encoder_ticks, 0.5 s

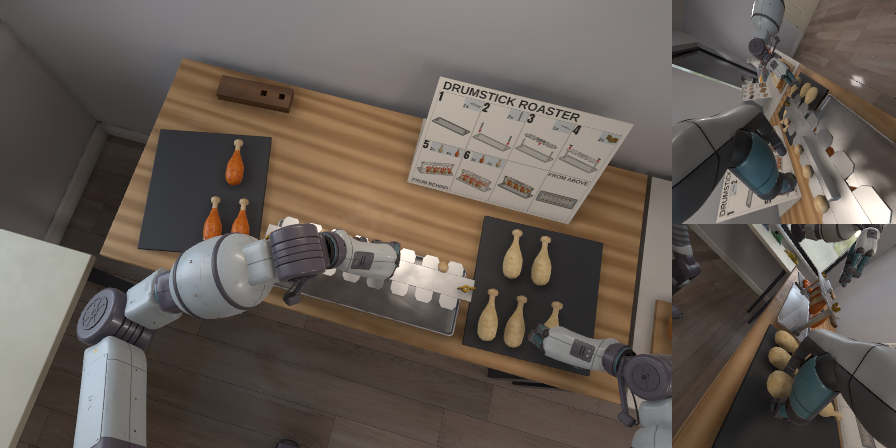R joints 42 72 -30 101 104 -61 -80, 616 -437 60, 27 -2 -96, 9 100 0, 21, tips 22 29 153, 23 86 155, 8 54 86. L joints 68 33 -43 118 60 -74 -36, 671 0 227, 52 -3 -86, -1 100 -3, 20, tips 22 -30 153, 23 -85 155, 9 -55 88. Torso joints 506. Base. Camera 418 12 1216, 27 8 -96, 28 -96 0
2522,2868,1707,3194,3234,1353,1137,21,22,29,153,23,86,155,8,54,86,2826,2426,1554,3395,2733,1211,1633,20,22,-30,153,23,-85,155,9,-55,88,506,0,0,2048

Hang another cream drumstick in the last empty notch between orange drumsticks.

2480,2913,1772,3313,3215,1503,1093,6,23,39,151,25,74,152,9,54,80,2954,2285,1524,3249,2762,1140,1675,21,22,-29,153,22,-86,155,9,-55,92,506,0,0,2048
